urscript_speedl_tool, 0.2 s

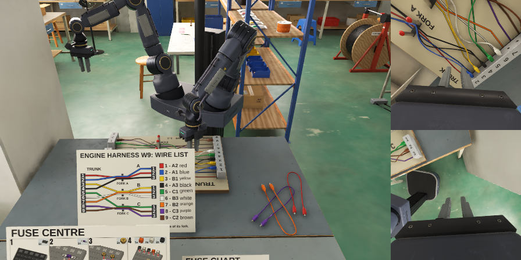R -581 547 1506, 0 100 -1, -97 0 25, 23. L -11 738 1040, -1 100 0, 78 1 63, 23. Base. Camera 878, 0 52 85, 100 0 0

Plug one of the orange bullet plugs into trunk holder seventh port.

speedl(in_tool([0.000, 0.000, 0.000, 0.00, 0.00, 0.00]), a=5) # right
rq_move(201) # right
speedl(in_tool([-0.241, 0.108, 0.004, 0.00, 0.00, 0.59]), a=5) # left
rq_move(201) # left
set_base([0.000, 0.000, 0.00])
